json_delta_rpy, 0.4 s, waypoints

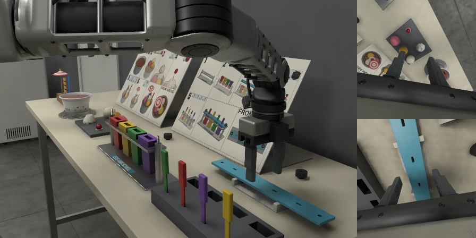R 551 -280 55, 0 0 -100, 100 -5 0, 64. L 400 362 261, 1 0 -100, -62 78 -1, 46. Base. Camera 12 -776 374, 53 80 -27, 84 -55 -1

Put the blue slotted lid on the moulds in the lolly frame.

{"right": {"position": {"x": -0.9, "y": -1.1, "z": -30.5}, "rotation": {"roll": 0.0, "pitch": 0.0, "yaw": 0.5}}, "left": {"position": {"x": 0.0, "y": -0.1, "z": 0.1}}, "base": {"forward": -0.2, "left": 0.0, "turn_left": 0.0}}
